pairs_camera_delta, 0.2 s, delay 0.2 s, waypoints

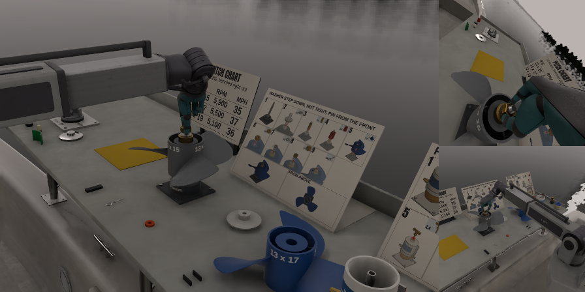R -95 -53 1256, -2 92 39, -20 -39 90, 4, tips 16 30 122, 15 66 123, 7 32 73, -8 29 66, -16 31 57. Base. Camera 1470, 4 -92 -39

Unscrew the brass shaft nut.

position x=+1 y=-1 z=+0 rotation rx=+0.3 ry=-4.8 rz=-1.1 grip=+1 thumb thumb_x=+0 thumb_y=+0 thumb_z=+0 index index_x=+0 index_y=+1 index_z=+0 middle middle_x=+0 middle_y=+0 middle_z=+1 ring ring_x=+0 ring_y=+0 ring_z=+1 little little_x=+0 little_y=-1 little_z=+1 | base forward=+0 left=+0 turn_left=+0.0
